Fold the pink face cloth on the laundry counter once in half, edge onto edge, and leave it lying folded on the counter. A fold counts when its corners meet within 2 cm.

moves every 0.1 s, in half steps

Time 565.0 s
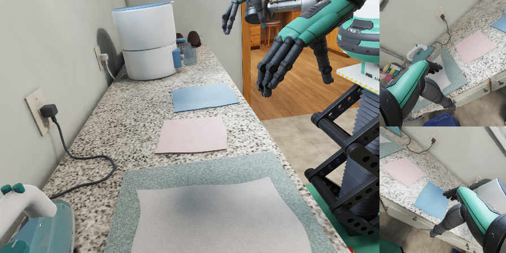C529 R540534461500600500400500493096t515488623i521606624m504606625r487607622l472604602e565529537 L542546361500600501600500507096t515512623i521394624m504394625r487393622l472396602e616559334

hold
Lm500502500
Li498500500m500519499r500511501l500502501
Li496500500m500544485r500542494l502524507
Li495500500m502555462r502564467l506554496
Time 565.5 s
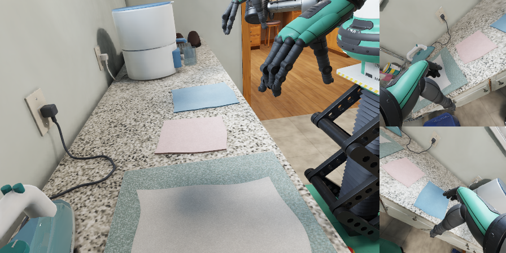C529 R540534461500600500400500493096t515488623i521606624m504606625r487607622l472604602e565529537 L542546361500600501600500507086t515512623i518395624m504427618r487422620l473410608e616559334

Lm502542456r503552448l507561468
Li498500500m502518468l504538454
Ll502512463
Lm500501494l500500483
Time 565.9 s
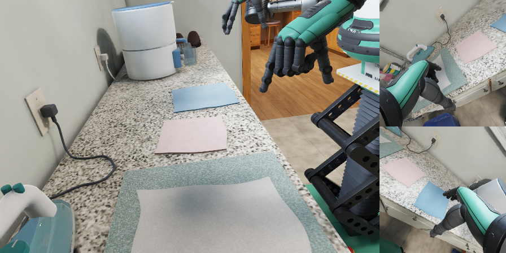C529 R540534461500600500400500493096t515488623i521606624m504606625r487607622l472604602e565529537 L542546361500600501600500507072t515512623i516395624m506456578r490461571l479461563e616559334

Li500501500m500500496r500499495l501500494
L495504507t500494501i500506501e503494495
L485510518500502502500t500489501i500511501e506484490
L476514530498504502500t500488501i500515501e507474484
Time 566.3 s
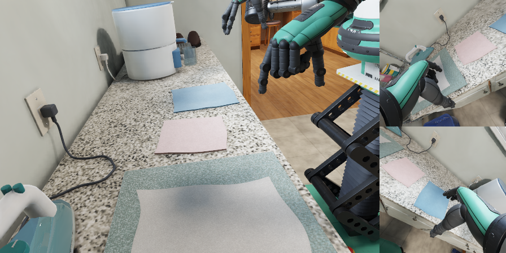C529 R540535461500600500400500493096t515488623i521606624m504606625r487607622l472604602e565529537 L540547364500600501600500506059t515504624i516404625m506456575r490460567l479461559e616557333

L471520535500504502500t500487500i500514500e499476488
L466524540500504502500t500487500i500513500e486494501
L463528545501504504500t500487500i500506500
L461528547501504504500t500494500i500506500
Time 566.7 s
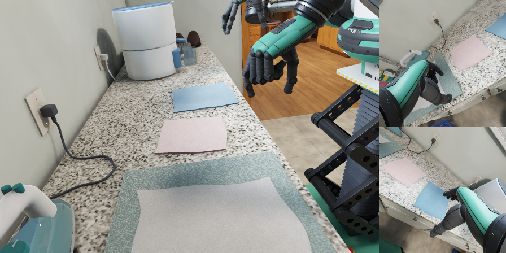C529 R540535461500600500400500493096t515488623i521606624m504606625r487607622l472604602e565529537 L532553373498600500600501503037t515489624i516418625m506456575r490460567l479461559e613555333

L463530547500504502500t500496500
L463532545498504502500t500497500
L465534545t500501500i499500500
L464534543501502504500t500493499i500509499m500500499r500500498
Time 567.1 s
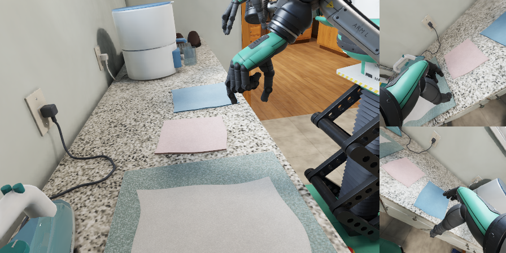C529 R540535461500600500400500493096t515488623i521606624m504606625r487607622l472604602e565529537 L524560383498600500600502500033t515487624i515421625m506456575r490460567l479461559e606559338

L464536543t500498500i500501500r500500499
L466538542500502502500t500492499i500507499
L468540540t500501501i500496501r500500501
L467542538500502500500m500500501
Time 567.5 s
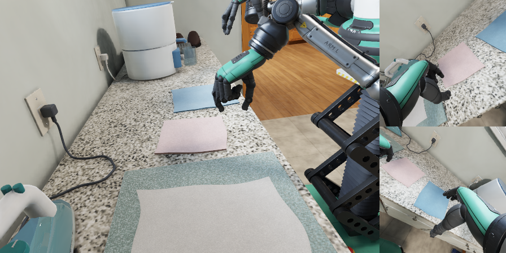C529 R540535461500600500400500493096t515488623i521606624m504606625r487607622l472604602e565529537 L517569392497600500600503499027t515482624i515424625m506456574r490460566l479461559e601563344

L469544537
L473540535500502502500
L476536530
L481530525
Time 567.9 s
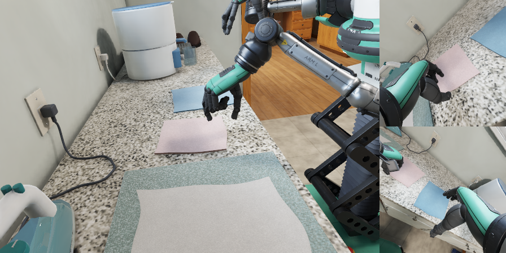C529 R540535461500600500400500493096t515488623i521606624m504606625r487607622l472604602e565529537 L511577399497600500600503498030t515484625i515422626m506456575r490460566l479461559e597566350

L485522518
L492514512
hold
hold
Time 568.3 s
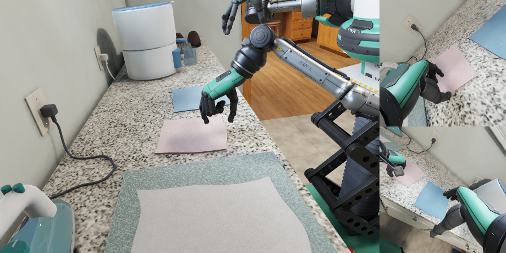C529 R540535461500600500400500493096t515488623i521606624m504606625r487607622l472604602e565529537 L509580401496600500600504498030t515484625i515422626m506456575r490460566l479461559e597568352

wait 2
L500502500
L500510500
L500520502
L498524502
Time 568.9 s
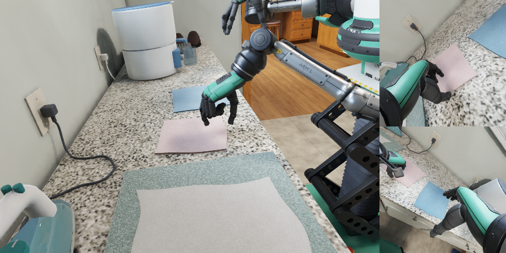C529 R540535461500600500400500493096t515488623i521606624m504606625r487607622l472604602e565529537 L509582401496600500600504498030t515484625i515422626m506456575r490460566l479461559e597568352

L498522502500502498500
L500518502
L500512502
L500508500
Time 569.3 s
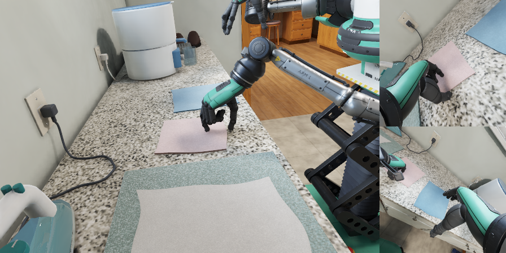C529 R540535461500600500400500493096t515488623i521606624m504606625r487607622l472604602e565529537 L509586402497600500600503497030t515484625i515422626m506456575r490460566l479461559e598569352

L502506500
L502506500
L500508500
L500506500t500500499
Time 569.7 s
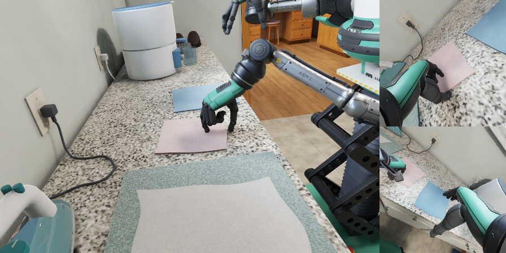C529 R540534461500600500400500493096t515488623i521606624m504606625r487607622l472604602e565529537 L509587402497600500600503497031t515485625i515422626m506456575r490460566l479461559e599570352

Li499500499
hold
hold
hold
Lt500495501i500505501
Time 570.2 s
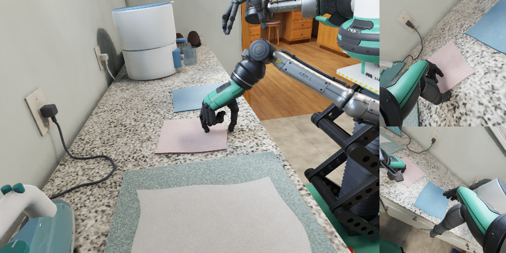C529 R540535461500600500400500493096t515488623i521606624m504606625r487607622l472604602e565529537 L509587402497600500600503497031t515485624i515421625m506456575r490460566l479461559e599570352

hold
Lt500495500
L500504500t500495500i500506500
Lt500495500i500507500
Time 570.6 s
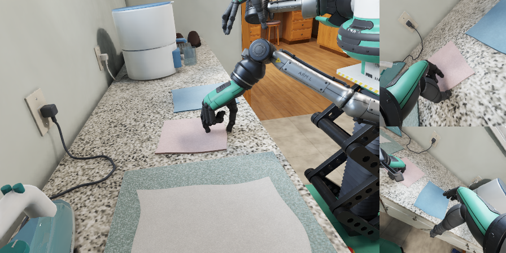C529 R540535461500600500400500493096t515488623i521606624m504606625r487607622l472604602e565529537 L509587402497600500600503497024t515480625i515424626m506456575r490460566l479461559e599570352

Lt500496500
Lt500495500i500507500
Lt500495500i501508500
L502504500t500495500i501509499
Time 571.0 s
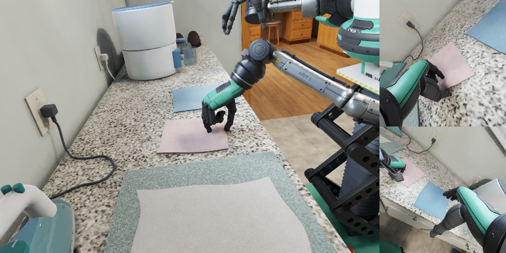C529 R540535461500600500400500493096t515488623i521606624m504606625r487607622l472604602e565529537 L509587402496600500600504497016t515474625i515429626m506456574r490460566l479461559e599570352

Lt500495500i501509499
Lt500495500i501509499
Lt500495500
Lt500495500i500506500
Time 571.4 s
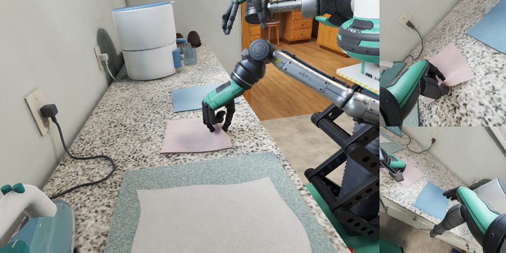C529 R540535461500600500400500493096t515488623i521606624m504606625r487607622l472604602e565529537 L509587402496600500600504497007t515469625i516437626m506456575r490460566l479461559e599570352

Lt500495500i500506500
Lt500495500i501506500
Lt500494500i501508500
Lt500494499i501508499
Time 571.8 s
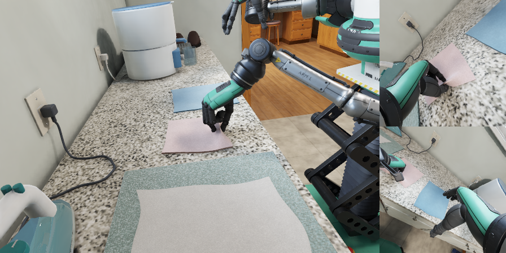C529 R540535461500600500400500493096t515488623i521606624m504606625r487607622l472604602e565529537 L509587402496600500600504497000t515463625i516441627m506456575r490460566l479461559e599570352

Lt500494500i501508499
Lt500493500i501503499
L502504500t500492499
Lt500494498i501508498
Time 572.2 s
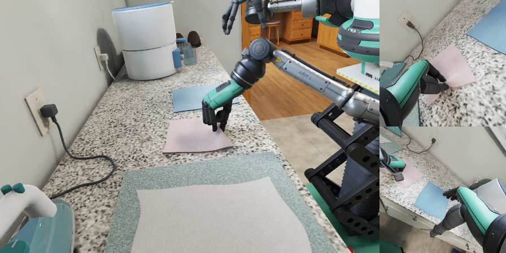C529 R540535461500600500400500493096t515488623i521606624m504606625r487607622l472604602e565529537 L509586402496600500600504497000t515462626i516444627m506456575r490460566l479461559e598570352

Lt501489496i502513496m500500498r500500499l500499499
Lt501485495i502516495m500500497r500500497l500500498
Lt501483494i503517494m500500497l501500497
Lm500500497r500500497l501500497
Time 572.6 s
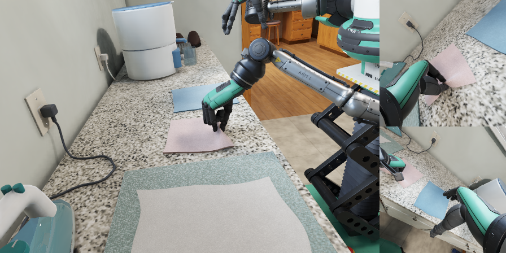C529 R540535461500600500400500493096t515488623i521606624m504606625r487607622l472604602e565529537 L509587402497600500600503497000t515462626i517445627m506456572r490460564l479461557e598570352

L502504500m500500497r500500497
Lm500500497r500500497l500500498
L502504502i501517494m500500497r500500497l500500498
Lm500500497r500500497l500500498
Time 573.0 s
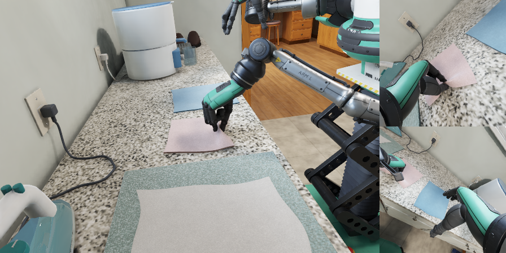C529 R540535461500600500400500493096t515488623i521606624m504606625r487607622l472604602e565529537 L509587402497600500600503497000t515462626i517445626m506456568r491460560l479461554e599570352

Lm500500497l500499498
Lm500500497r500499498l500499498
L500500500500500500500m500500497
L498494500501498496500r499499498l500499499
